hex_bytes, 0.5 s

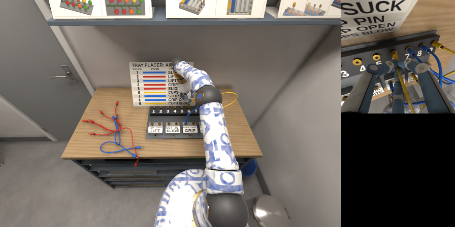R 117 632 632, 31 94 -15, 76 -34 -55, 5, tips 0 -10 148, 9 2 146, -10 6 148. Base. Head 0 50. Camera 734, 0 77 64, 100 0 0

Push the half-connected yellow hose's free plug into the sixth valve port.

80681B7AD800800800FFF800800800800800800800800800800800800800800
